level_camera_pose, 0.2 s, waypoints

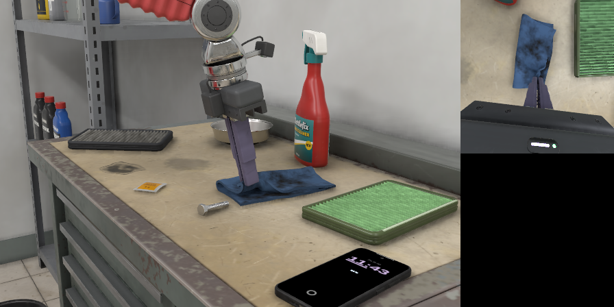R 31 275 866, 20 97 11, 47 0 -88, 3. Camera 1216, 0 26 96, 100 0 0
R508569466520597511547500412003

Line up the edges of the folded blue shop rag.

R508572465521597511547500412000
